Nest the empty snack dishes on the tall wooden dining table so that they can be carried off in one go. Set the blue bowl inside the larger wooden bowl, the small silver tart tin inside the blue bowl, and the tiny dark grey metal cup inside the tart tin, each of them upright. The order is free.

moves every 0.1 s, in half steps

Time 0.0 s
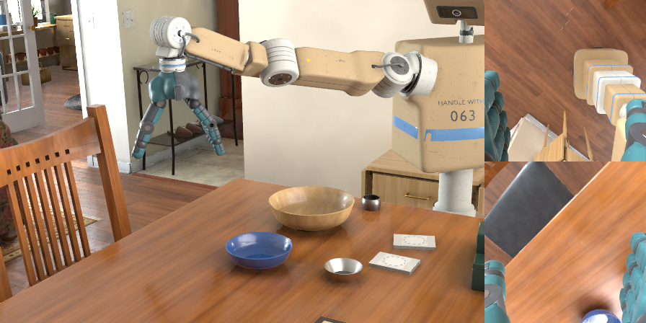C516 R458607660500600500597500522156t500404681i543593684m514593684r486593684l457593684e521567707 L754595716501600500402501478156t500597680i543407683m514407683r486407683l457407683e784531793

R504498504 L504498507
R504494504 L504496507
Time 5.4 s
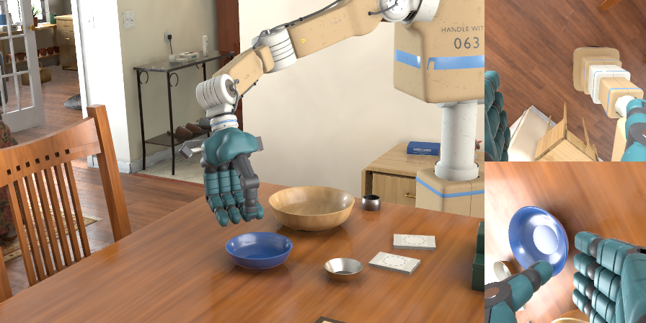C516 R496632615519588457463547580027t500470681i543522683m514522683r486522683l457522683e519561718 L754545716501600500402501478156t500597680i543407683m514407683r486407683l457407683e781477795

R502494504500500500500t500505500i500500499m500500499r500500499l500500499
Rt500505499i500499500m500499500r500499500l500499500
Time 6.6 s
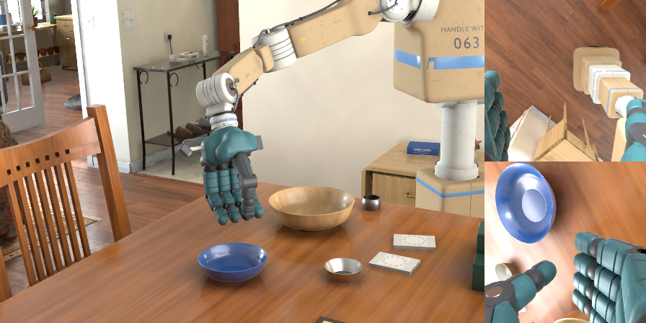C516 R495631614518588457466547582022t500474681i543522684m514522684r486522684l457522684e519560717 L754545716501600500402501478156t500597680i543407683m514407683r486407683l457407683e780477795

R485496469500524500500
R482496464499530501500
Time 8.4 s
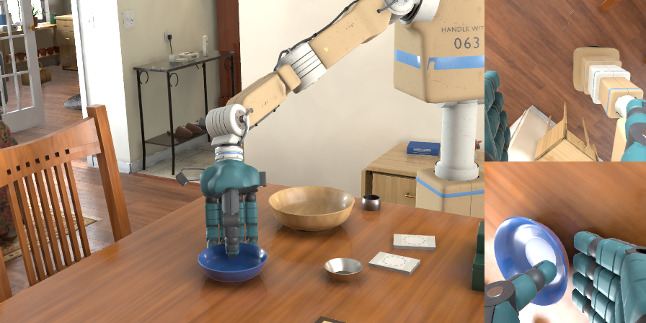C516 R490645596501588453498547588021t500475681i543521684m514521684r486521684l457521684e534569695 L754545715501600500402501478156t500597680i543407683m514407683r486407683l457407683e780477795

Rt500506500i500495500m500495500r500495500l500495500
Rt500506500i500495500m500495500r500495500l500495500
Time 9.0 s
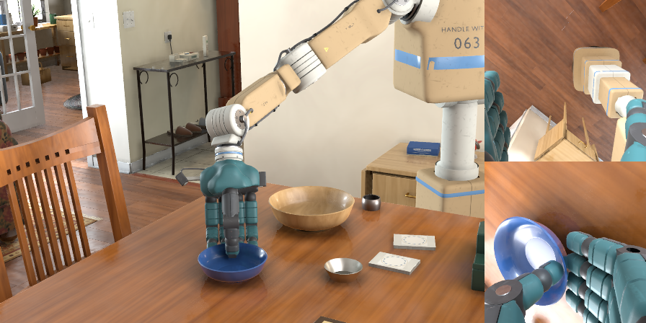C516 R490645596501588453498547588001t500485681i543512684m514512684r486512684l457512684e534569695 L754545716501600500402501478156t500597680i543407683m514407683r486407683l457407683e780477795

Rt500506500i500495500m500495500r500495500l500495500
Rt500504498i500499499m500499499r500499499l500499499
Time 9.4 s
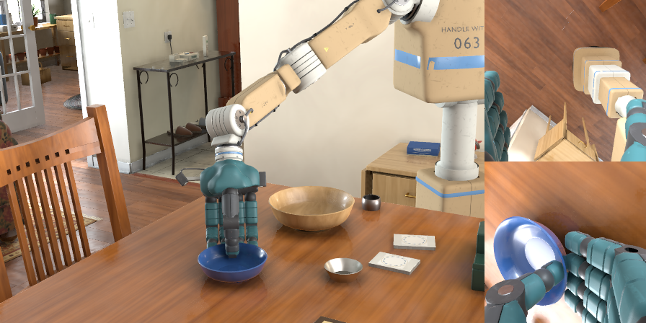C516 R490645596501588453498547588000t500487680i543510683m514510683r486510683l457510683e534569695 L754545715501600500402501478156t500597680i543407683m514407683r486407683l457407683e780477795

Rm500493497r500493497
Rt500516492i500492497m500492497r500492497l500492497
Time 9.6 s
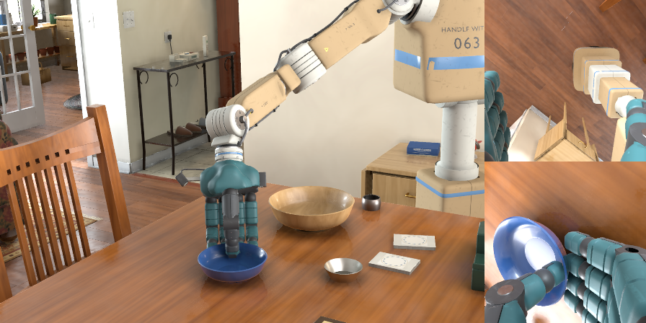C516 R490645596501588453498547588000t500488679i543510683m514510683r486510683l457510683e534569695 L754545715501600500402501478156t500597680i543407683m514407683r486407683l457407683e780477795

hold
hold
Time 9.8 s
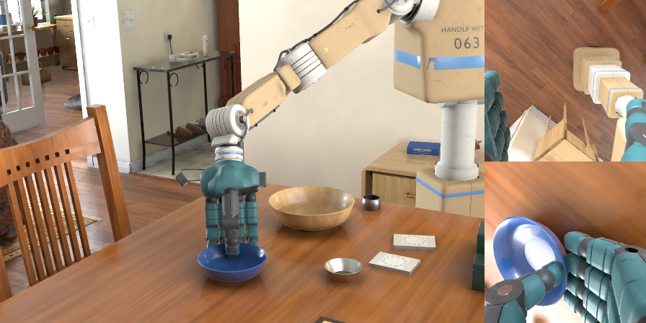C516 R490645596501588453498547588000t500488679i543509683m514509683r486509683l457509683e534569695 L754545715501600500402501478156t500597680i543407683m514407683r486407683l457407683e781477795

hold
hold
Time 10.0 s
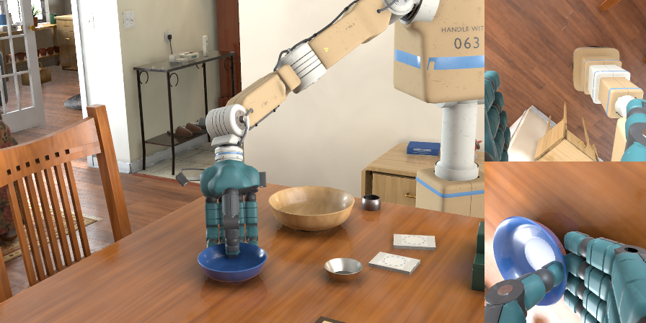C516 R490645596501588453498547588000t500488679i543509683m514509683r486509683l457509683e534569695 L754545715501600500402501478156t500597680i543407683m514407683r486407683l457407683e781477795

hold
hold
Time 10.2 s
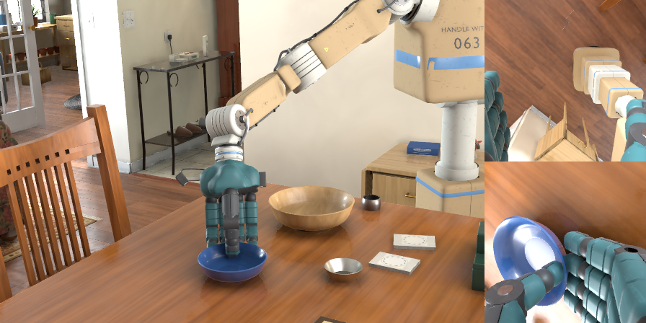C516 R490645596501588453498547588000t500488679i543509683m514509683r486509683l457509683e534569695 L754545715501600500402501478156t500597680i543407683m514407683r486407683l457407683e781477795

R504490504
hold
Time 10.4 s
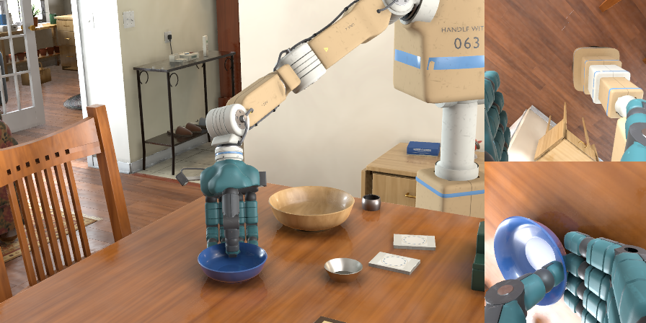C516 R490644596501588453498547588000t500488679i543509683m514509683r486509683l457509683e534569695 L754545715501600500402501478156t500597680i543407683m514407683r486407683l457407683e781477795

hold
hold
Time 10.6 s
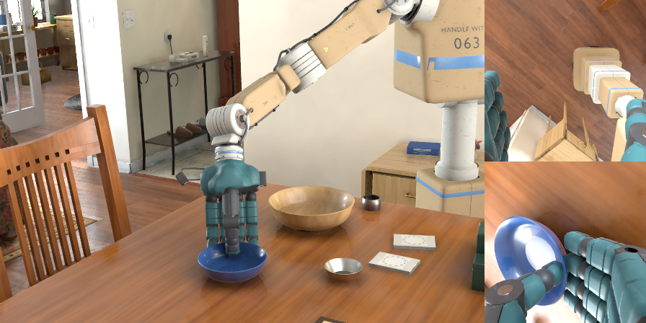C516 R490644596501588453498547588000t500488679i543509683m514509683r486509683l457509683e534569695 L754545715501600500402501478156t500597680i543407683m514407683r486407683l457407683e781477795

R503470506499498501500
R504446507499492501500
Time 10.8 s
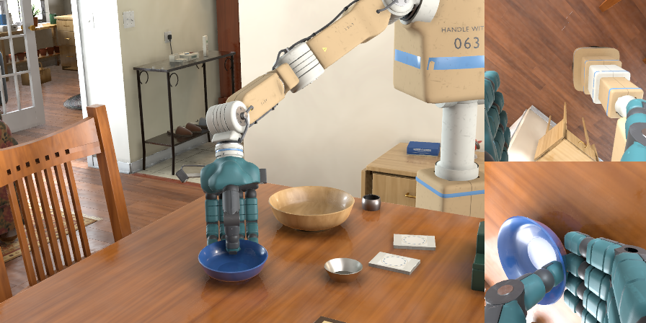C516 R490641596501588453497547588000t500487679i543509683m514509683r486509683l457509683e533568696 L754545715501600500402501478156t500597680i543407683m514407683r486407683l457407683e781477795

R503424511499482504500
R508412518500470506500
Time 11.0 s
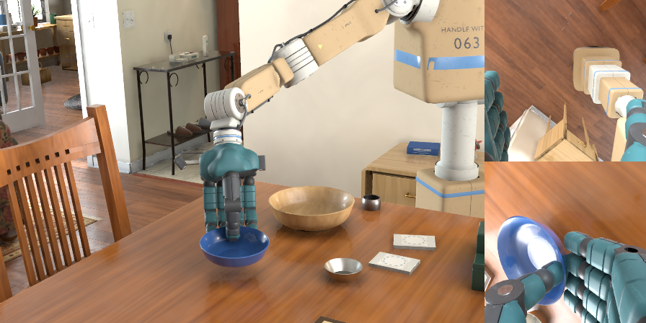C516 R490633597503588454489546588000t500487679i543509683m514509683r486509683l457509683e530566699 L754545715501600500402501478156t500597680i543407683m514407683r486407683l457407683e781477795

R516410529502462507500
R528418540503456508500
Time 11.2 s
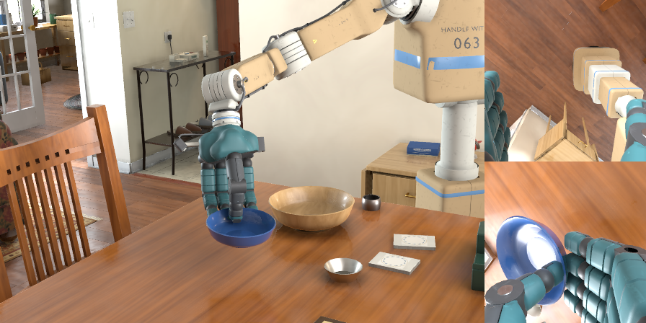C516 R492624600507589455474545586000t500487679i543509683m514509683r486509683l457509683e526562703 L754545715501600500402501478156t500597680i543407683m514407683r486407683l457407683e781477795

R540436554503452508500
R545454563503450508500
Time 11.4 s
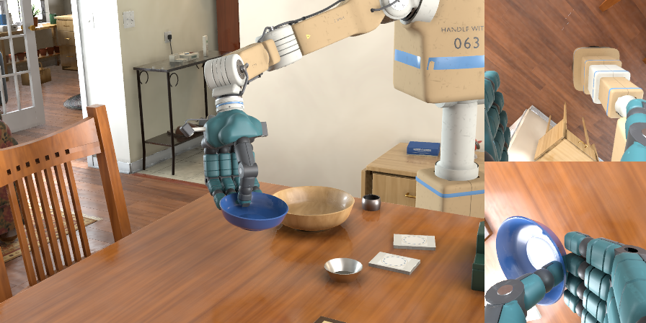C516 R497619606511590459458542580000t500487679i543509683m514509683r486509683l457509683e522558709 L754545715501600500402501478156t500597680i543407683m514407683r486407683l457407683e781477795

R550472570506450508500
R551480571509448508500
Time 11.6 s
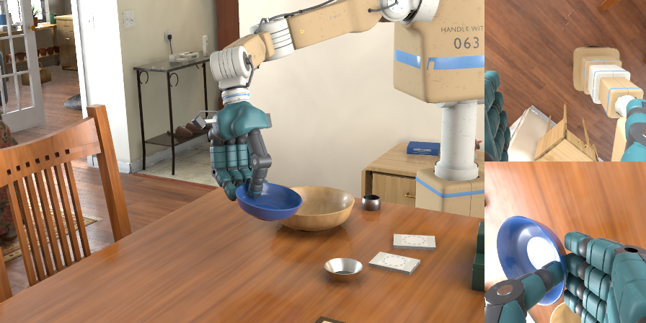C516 R502617613514592463442538572000t500487679i543509683m514509683r486509683l457509683e518553715 L754545716501600500402501478156t500597680i543407683m514407683r486407683l457407683e781477795

R551490571509448508500
R553496569510450507500
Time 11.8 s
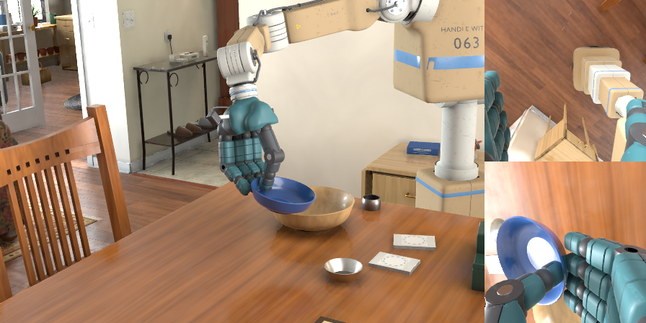C516 R508617620517594470428533561000t500487679i543509683m514509683r486509683l457509683e515549720 L754545716501600500402501478156t500597680i543407683m514407683r486407683l457407683e780477795

R550498572511450505500
R548496574513450507500
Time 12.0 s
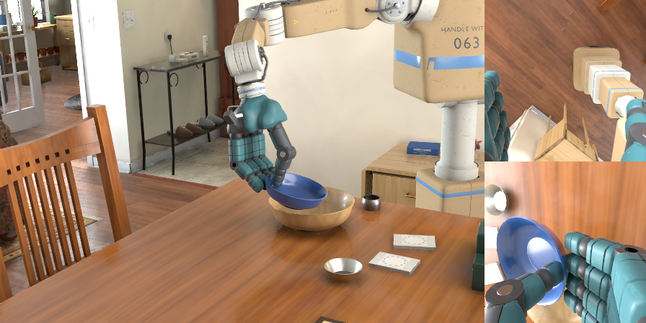C516 R513617628519596477417528548000t500487679i543509683m514509683r486509683l457509683e514545724 L754545716501600500402501478156t500597680i543407683m514407683r486407683l457407683e780477795

R550498575512452508500
R554504574513454507500
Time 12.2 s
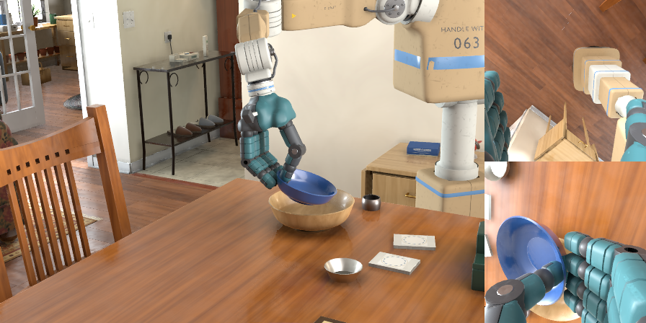C516 R518618635519597485409523534000t500487679i543509683m514509683r486509683l457509683e512539726 L754545716501600500402501478156t500597680i543407683m514407683r486407683l457407683e780477795

R551514568513460504500
R542522557510466504500
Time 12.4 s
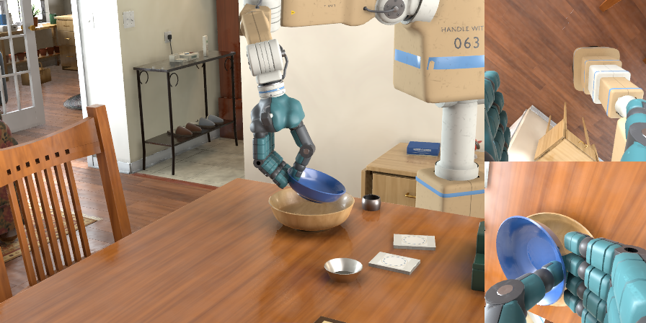C516 R524620642518598492404519521000t500487679i543509683m514509683r486509683l457509683e512536728 L754545716501600500402501478156t500597680i543407683m514407683r486407683l457407683e780477795

R528528540509476503500
R515528522507484501500
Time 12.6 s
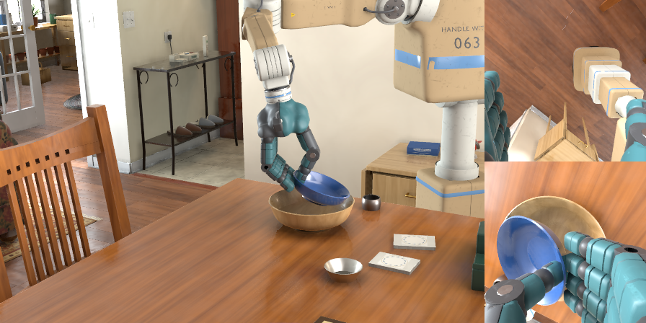C516 R526624645517598496403517514000t500487679i543509683m514509683r486509683l457509683e512538729 L754545716501600500402501478156t500597680i543407683m514407683r486407683l457407683e780476795

R507516510
R503502506
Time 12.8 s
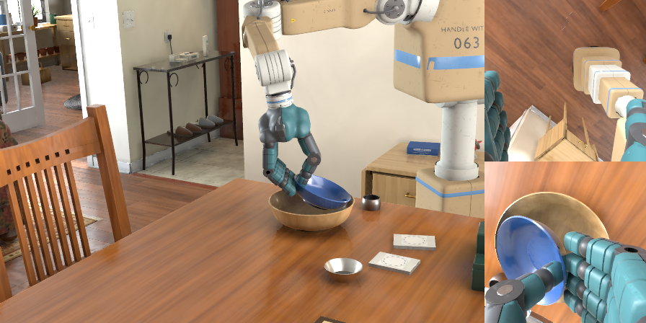C516 R526626646517598497402517512000t500487679i543509683m514509683r486509683l457509683e512543728 L754545716501600500402501478156t500597680i543407683m514407683r486407683l457407683e780476795

hold
hold
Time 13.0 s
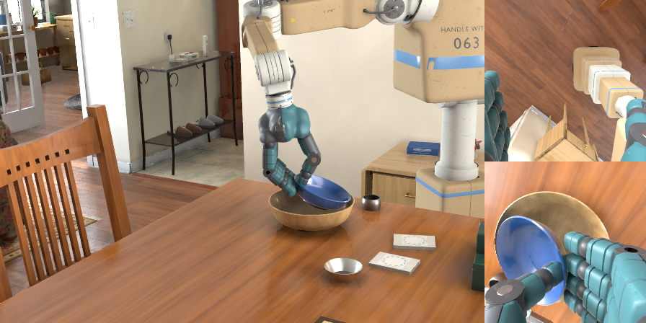C516 R526626646517598497402517512000t500487679i543509683m514509683r486509683l457509683e512542729 L754545716501600500402501478156t500597680i543407683m514407683r486407683l457407683e780477795

hold
hold
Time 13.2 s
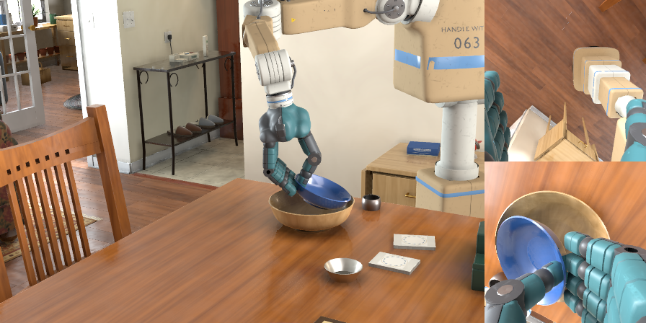C516 R527626646517599497402517512000t500487679i543509683m514509683r486509683l457509683e512542729 L754545716501600500402501478156t500597680i543407683m514407683r486407683l457407683e780477795

R499496504
R497498503
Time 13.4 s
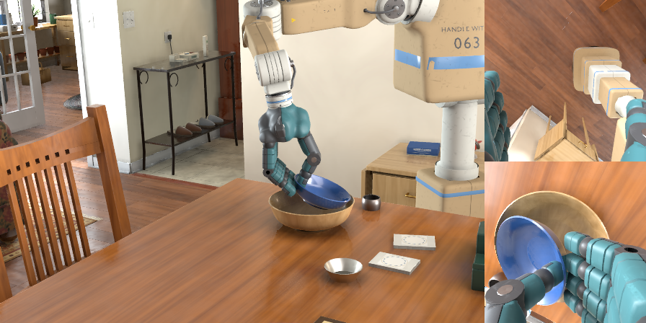C516 R526626646517598497402517513000t500487679i543509683m514509683r486509683l457509683e512542729 L754545716501600500402501478156t500597680i543407683m514407683r486407683l457407683e780476795

hold
hold
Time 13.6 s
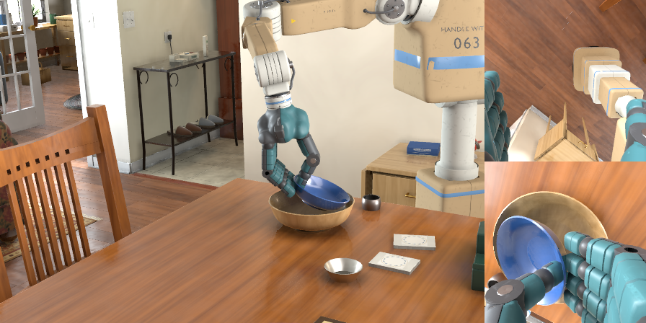C516 R526626646517598498402517513000t500487679i543509683m514509683r486509683l457509683e512543729 L754545716501600500402501478156t500597680i543407683m514407683r486407683l457407683e780476795

hold
R493510504498498496500
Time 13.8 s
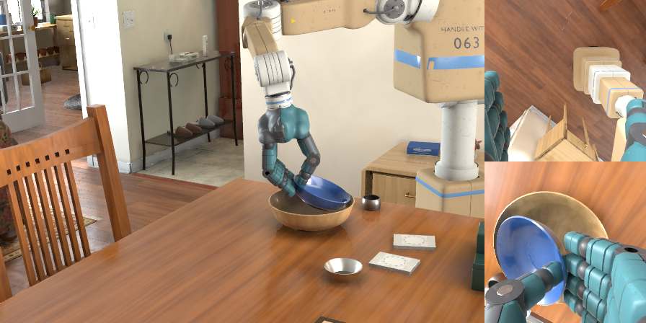C516 R526627646517598497402518512000t500487679i543509683m514509683r486509683l457509683e512543729 L754545716501600500402501478156t500597680i543407683m514407683r486407683l457407683e780477795

R485528505497498492500
R486534506497500492500
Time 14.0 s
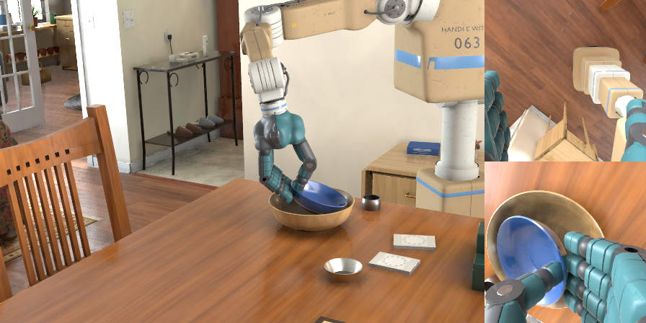C516 R524631646521598497403521511000t500487679i543509683m514509683r486509683l457509683e512547729 L754545716500600500402500478156t500597680i543407683m514407683r486407683l457407683e780477795

R493526504
R499518504500500497500
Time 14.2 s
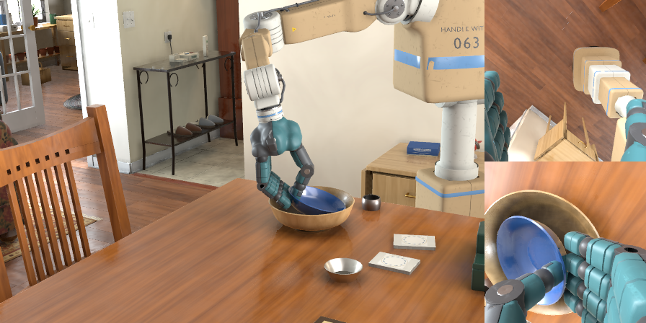C516 R523634646522597496403522511000t500487679i543509683m514509683r486509683l457509683e513550729 L754545716501600500402501478156t500597680i543407683m514407683r486407683l457407683e780476795

R502512504
hold
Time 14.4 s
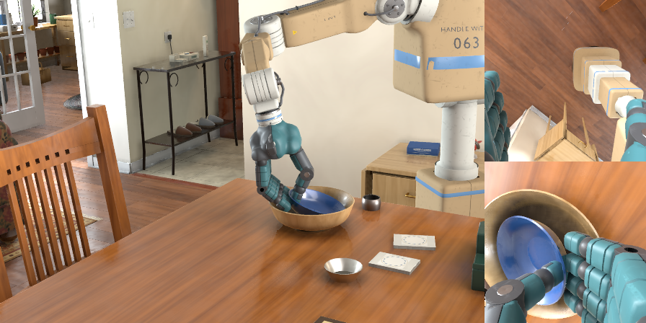C516 R523636646523597497403523511000t500487679i543509683m514509683r486509683l457509683e513553729 L754545716501600500402501478156t500597680i543407683m514407683r486407683l457407683e780477795

hold
hold
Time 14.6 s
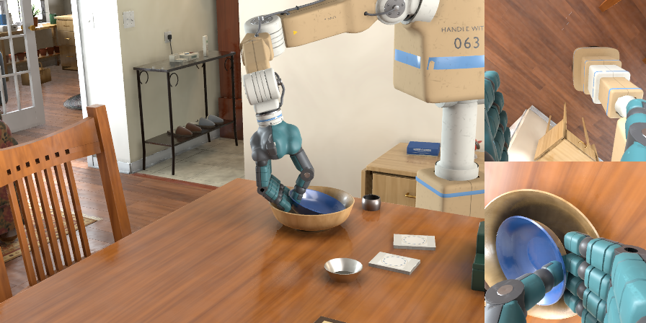C516 R523636646522597497403523511000t500487679i543509683m514509683r486509683l457509683e513553729 L754545716501600500402501478156t500597680i543407683m514407683r486407683l457407683e780477795

hold
R503496503t500512495i500495498m500494498r500494498l500495498
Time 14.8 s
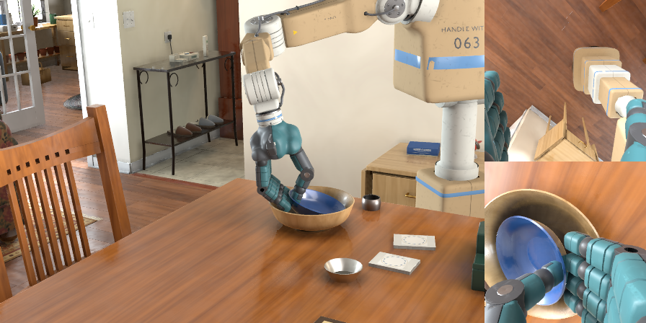C516 R523636646522597497403523511000t500487679i543509683m514509683r486509683l457509683e513553729 L754545716501600500402501478156t500597680i543407683m514407683r486407683l457407683e780477795

R504496504t500504498i500498499m500498499r500498499l500498499
R506492503t500499500i500501500m500501500r500501500l500501500
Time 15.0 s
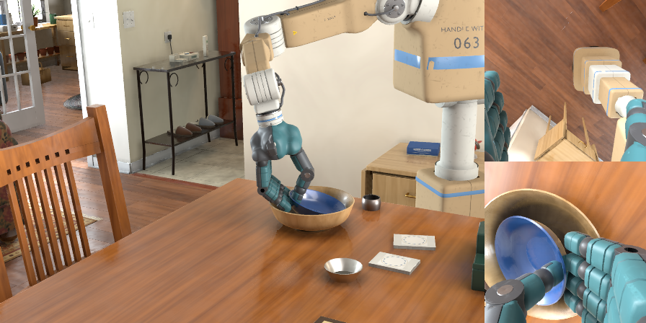C516 R523636646522597497403523512000t500487680i543510683m514510683r486510683l457510683e513553729 L754545716501600500402501478156t500597680i543407683m514407683r486407683l457407683e780477795

R503490503t500499500l500501500
R502488504t500498500i500502500m500502500r500502500l500502500
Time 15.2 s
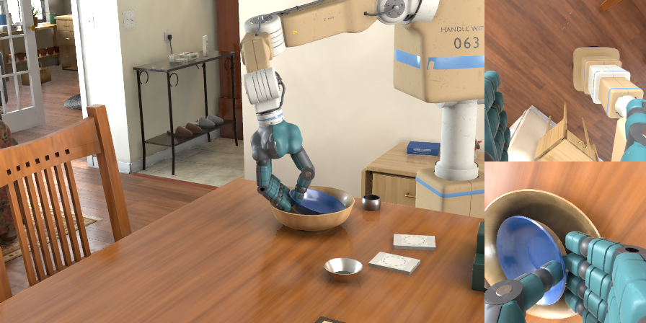C516 R523635646523597497403523512000t500485680i543511683m514511683r486511683l457511683e513553729 L754545716501600500402501478156t500597680i543407683m514407683r486407683l457407683e780477795

R499484504t500498500i500502500m500502500r500502500l500502500
R493478504499500501500t500494500i500506500m500507500r500507500l500506500
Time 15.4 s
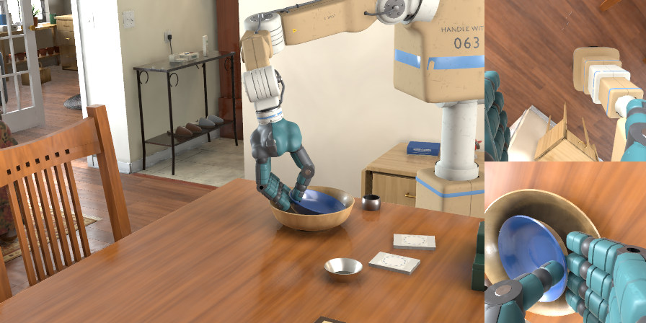C516 R523634646522597496403523512003t500484680i543513684m514513684r486513684l457513684e513551729 L754545716501600500402501478156t500597680i543407683m514407683r486407683l457407683e780477795

R489476506m500507500r500507500
R487472505i500504500m500507500l500504500
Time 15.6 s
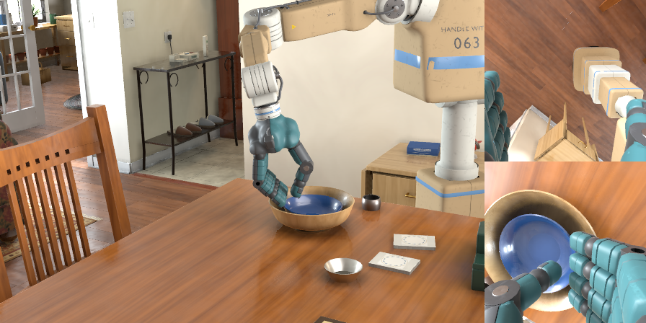C516 R522632646522597496403522511010t500481680i543517683m514517683r486517683l457517683e512548730 L754545716501600500402501478156t500597680i543407683m514407683r486407683l457407683e780477795

R486470506i500502500m500503500r500502500l500502500
R489466506m500501500
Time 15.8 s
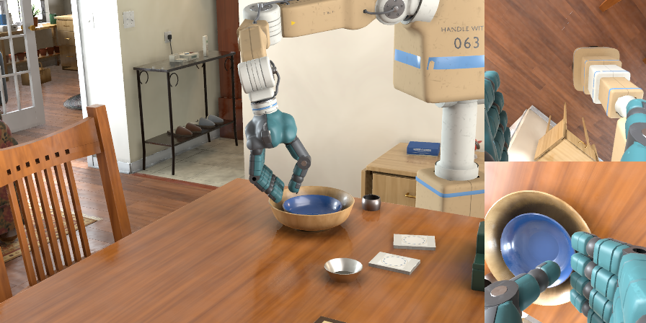C516 R520629647522597496403522511013t500480680i543518684m514518684r486518684l457518684e512545730 L754545716501600500402501478156t500597680i543407683m514407683r486407683l457407683e780476795

R493464504
R499464504
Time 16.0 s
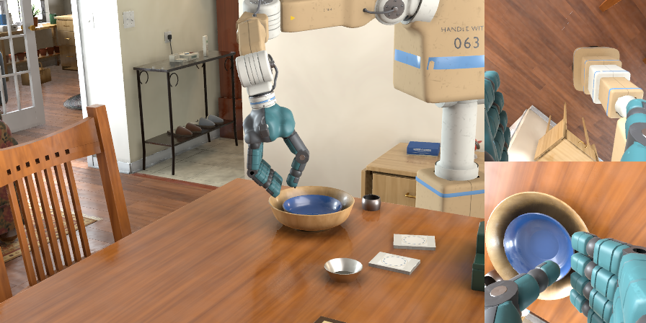C516 R519625647522597496403522512013t500479680i543518684m514518684r486518684l457518684e512540729 L754545716501600500402501478156t500597680i543407683m514407683r486407683l457407683e780476795

R502470504
R502480504
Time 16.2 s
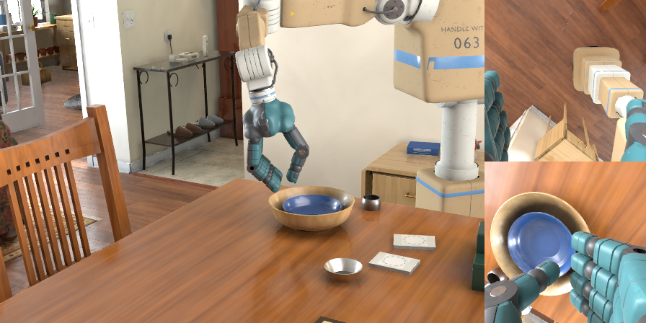C516 R519623647522597496403522512013t500479680i543518684m514518684r486518684l457518684e512537729 L754545716501600500402501478156t500597680i543407683m514407683r486407683l457407683e780476795

R502490504
hold
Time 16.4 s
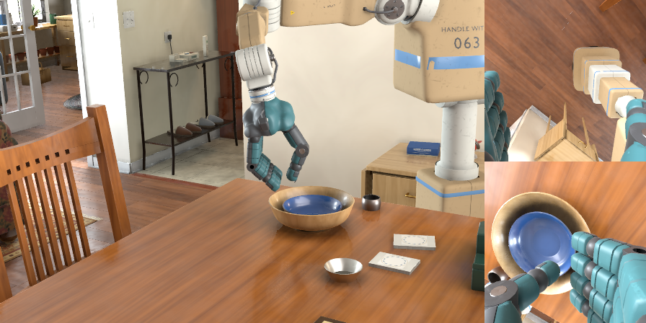C516 R519622647522597496403522511013t500479680i543518684m514518684r486518684l457518684e512536729 L754545716501600500402501478156t500597680i543407683m514407683r486407683l457407683e780476795

hold
R510498484500508500500t500494500i500505500m500505500r500505500l500505500
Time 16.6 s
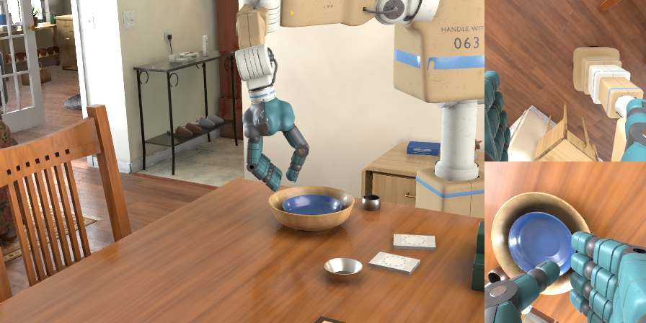C516 R519622646522597496403522512013t500479680i543518684m514518684r486518684l457518684e512536729 L754545716501600500402501478156t500597680i543407683m514407683r486407683l457407683e780476795

R519500460500516500500
R529504431501526501500t500495500
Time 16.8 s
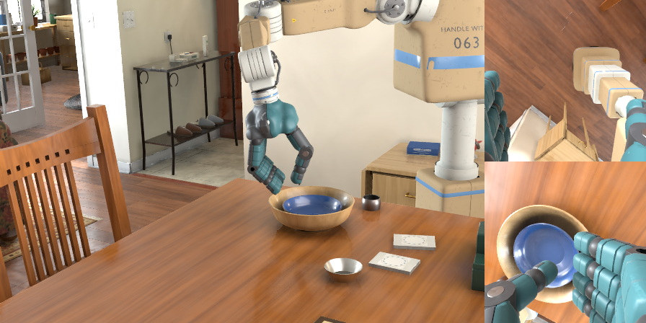C516 R521623641522597495404522519021t500475680i543522684m514522684r486522684l457522684e513543727 L754545716501600500402501478156t500597680i543407683m514407683r486407683l457407683e780476795

R538506414500536503500
R546508406499546501500
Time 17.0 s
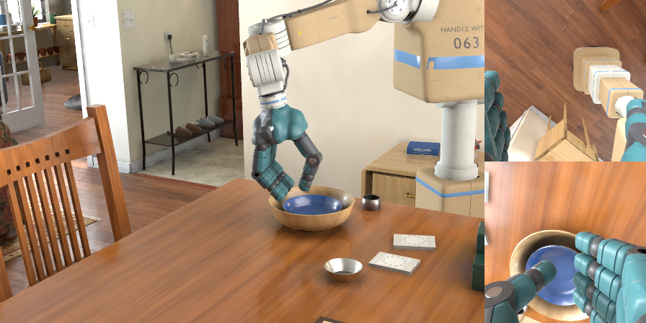C516 R525624630520598492408522533023t500474680i543523684m514523684r486523684l457523684e516554720 L754545716501600500402501478156t500597680i543407683m514407683r486407683l457407683e780476795

R546508406499552501500
R546504406499554501500
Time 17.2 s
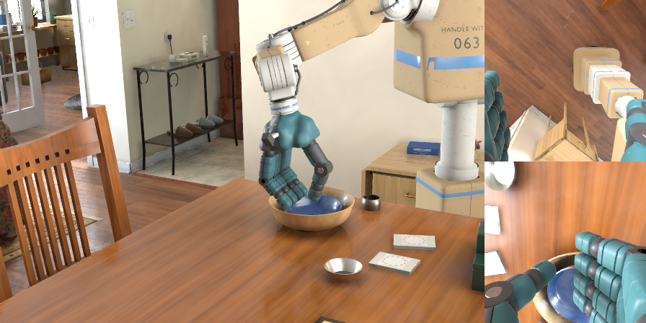C516 R530625619519598489417522551024t500474680i543523684m514523684r486523684l457523684e522563712 L754545715501600500402501478156t500597680i543407683m514407683r486407683l457407683e780477795

R542502404496556502500
R537506403494554500500
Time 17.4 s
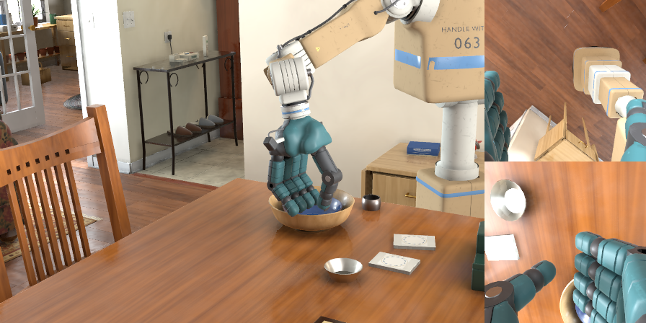C516 R534626609516597484429522567024t500474680i543523684m514523684r486523684l457523684e528568704 L754545716501600500402501478156t500597680i543407683m514407683r486407683l457407683e780477795

R536512402496552499500
R536512404496548499500
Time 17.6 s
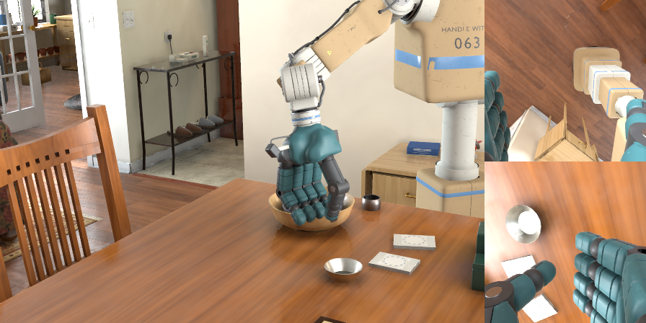C516 R538628598514597481443524579024t500474680i543523684m514523684r486523684l457523684e536571695 L754545716501600500402501478156t500597680i543407683m514407683r486407683l457407683e780477795

R535512414496540499500
R527516437496528499500
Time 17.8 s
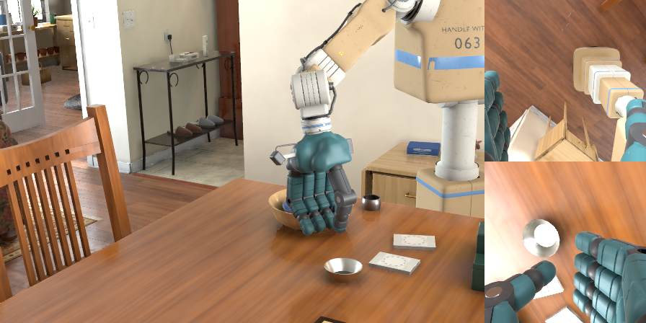C516 R541630588513597479454525585024t500474680i543523684m514523684r486523684l457523684e544572686 L754545715501600500402501478156t500597680i543407683m514407683r486407683l457407683e780477795

R517518461496518502500
R505512483496510502500
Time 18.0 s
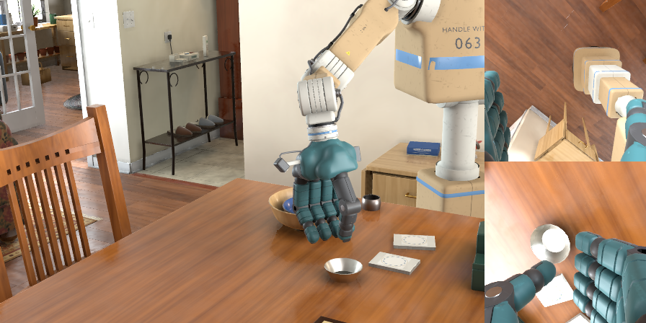C516 R543632584512597478459525588024t500474680i543523684m514523684r486523684l457523684e549572682 L754545715501600500402501478156t500597680i543407683m514407683r486407683l457407683e780477795

hold
R499496504
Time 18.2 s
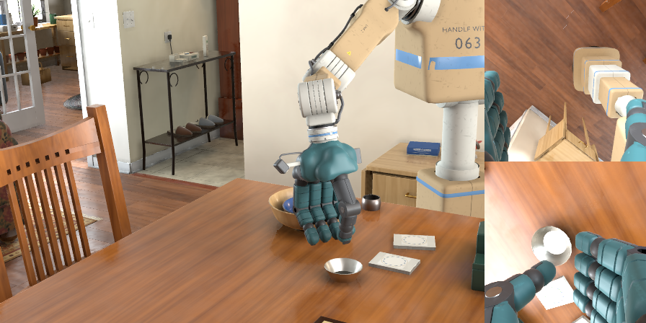C516 R543632584511597477459526588024t500474680i543523684m514523684r486523684l457523684e550572682 L754545716501600500402501478156t500597680i543407683m514407683r486407683l457407683e780477795

hold
R500500503
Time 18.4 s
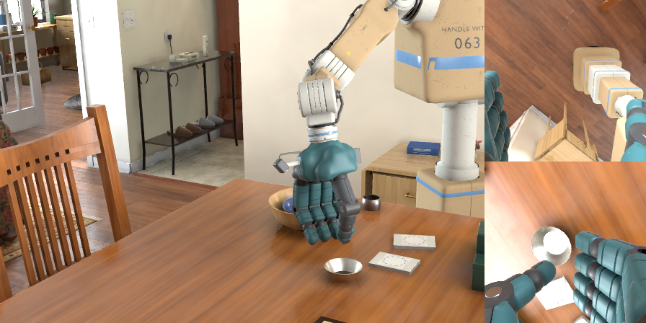C516 R542632584511597476459526588024t500474680i543523684m514523684r486523684l457523684e549572682 L754545716501600500402501478156t500597680i543407683m514407683r486407683l457407683e780477795

R496516499
R490534496
